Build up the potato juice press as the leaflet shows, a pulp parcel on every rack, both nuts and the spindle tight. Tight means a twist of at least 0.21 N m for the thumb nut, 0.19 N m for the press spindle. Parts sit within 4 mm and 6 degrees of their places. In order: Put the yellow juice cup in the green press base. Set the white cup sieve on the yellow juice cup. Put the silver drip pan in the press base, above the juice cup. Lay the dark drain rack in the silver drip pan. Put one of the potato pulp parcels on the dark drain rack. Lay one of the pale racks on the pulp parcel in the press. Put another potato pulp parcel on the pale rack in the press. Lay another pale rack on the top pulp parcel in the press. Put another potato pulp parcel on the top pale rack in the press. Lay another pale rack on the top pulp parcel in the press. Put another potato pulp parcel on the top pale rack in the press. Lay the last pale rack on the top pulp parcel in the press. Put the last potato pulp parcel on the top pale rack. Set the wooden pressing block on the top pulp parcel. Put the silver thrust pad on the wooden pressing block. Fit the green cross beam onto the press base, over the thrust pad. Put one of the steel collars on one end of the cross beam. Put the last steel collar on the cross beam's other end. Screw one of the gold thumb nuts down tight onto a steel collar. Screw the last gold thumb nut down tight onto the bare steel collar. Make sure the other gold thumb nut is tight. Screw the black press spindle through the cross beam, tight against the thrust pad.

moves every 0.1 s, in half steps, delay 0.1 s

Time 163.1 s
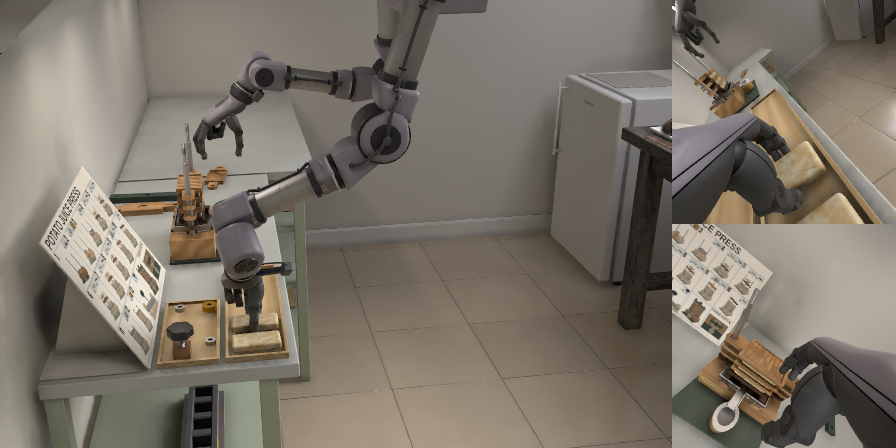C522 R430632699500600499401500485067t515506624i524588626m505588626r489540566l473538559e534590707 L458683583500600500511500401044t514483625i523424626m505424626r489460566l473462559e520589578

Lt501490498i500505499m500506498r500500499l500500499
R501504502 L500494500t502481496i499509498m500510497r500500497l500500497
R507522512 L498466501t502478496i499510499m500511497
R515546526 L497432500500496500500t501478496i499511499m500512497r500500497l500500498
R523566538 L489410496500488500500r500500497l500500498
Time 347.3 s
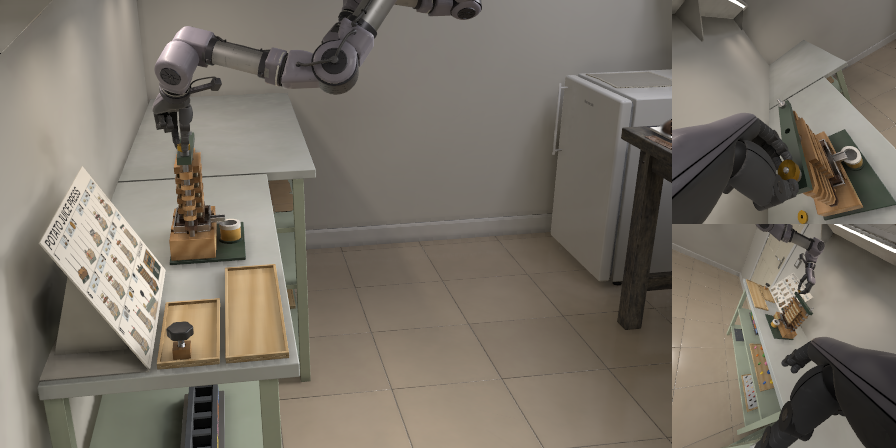C522 R505606822500600500440500420096t515490624i526603625m505604625r489540566l473537559e598561846 L414617666500600500531501405020t515472624i522435625m505437624r488457556l472460551e500572644

hold
hold
Lt501484495
L502500499500500500500
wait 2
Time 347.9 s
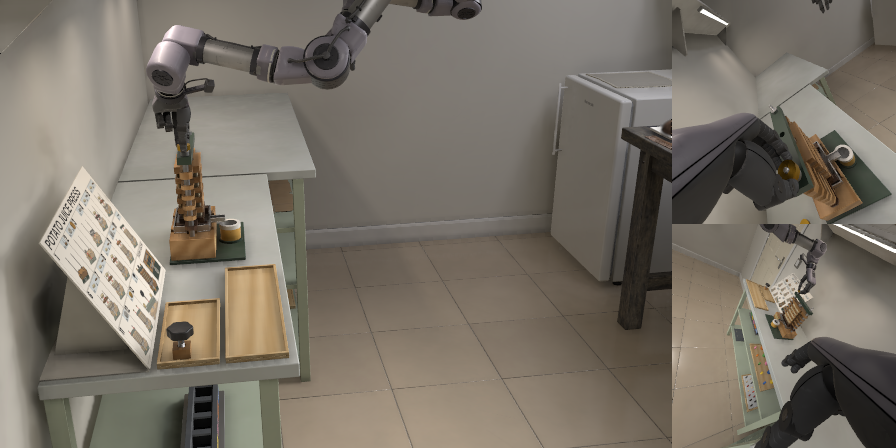C522 R505606822500600500440500420096t515490624i526603625m505604625r489540566l473537559e598561846 L414617666500600501520501402020t515472624i522435625m505438624r488457556l472460551e496570646

hold
L502500499500500500500
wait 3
Li499512496m500508497
L500500497497498500500t500492498i500506498m500504498
L502498496497496500500t500501500i500500501m500501500
L502498496i500499500m500499500
